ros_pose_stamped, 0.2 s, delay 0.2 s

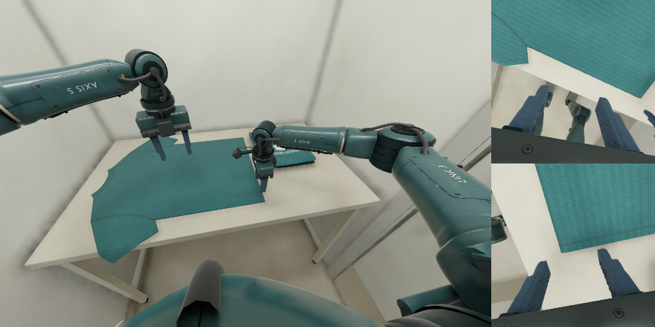R 512 -150 93, 0 0 -100, 100 0 0, 60. L 512 106 270, 0 0 -100, 22 -98 0, 59. Base. Head -11 41. Camera 112 -16 548, 74 -14 -65, -19 -98 0
right_pose: {position: {x: 0.5124, y: -0.1502, z: 0.0929}, orientation: {x: -0.708, y: -0.707, z: 0.000, w: 0.002}}
right_gripper: {position: 0.0599}
left_pose: {position: {x: 0.5117, y: 0.1060, z: 0.2704}, orientation: {x: -0.994, y: -0.108, z: -0.002, w: 0.000}}
left_gripper: {position: 0.0590}
base: {forward: 0.0000, left: 0.0000, turn_left: 0.000}
head: {pan: -0.192, tilt: 0.713}

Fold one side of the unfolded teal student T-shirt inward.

right_pose: {position: {x: 0.5124, y: -0.1494, z: 0.0843}, orientation: {x: -0.707, y: -0.707, z: 0.000, w: 0.003}}
right_gripper: {position: 0.0449}
left_pose: {position: {x: 0.4948, y: 0.1563, z: 0.2231}, orientation: {x: -0.968, y: -0.250, z: 0.001, w: 0.002}}
left_gripper: {position: 0.0450}
